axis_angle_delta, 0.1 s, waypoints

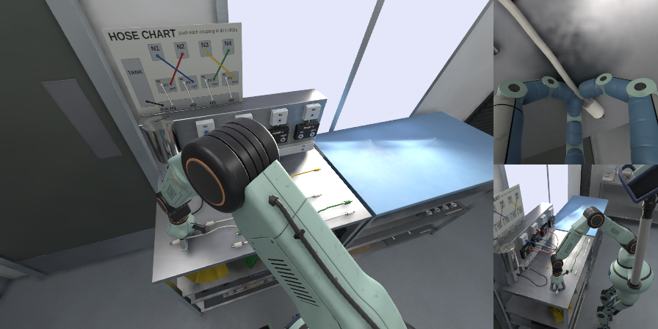R 400 335 2, -1 10 -99, -51 85 10, 3, tips 0 -10 131, 12 6 131, -5 1 131. Base. Head -15 45. Camera 50 189 695, 68 -18 -71, -26 -97 0

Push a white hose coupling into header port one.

position: -0.4 -1.3 3.6; rotation: 0.00 -0.24 -0.97 7.9; gripper: 0.0; thumb: 0.0 0.0 0.1; index: -0.5 -0.1 -0.2; middle: 0.4 0.0 -0.2
base: 0.0 0.0 0.0
head: -0.1 0.0
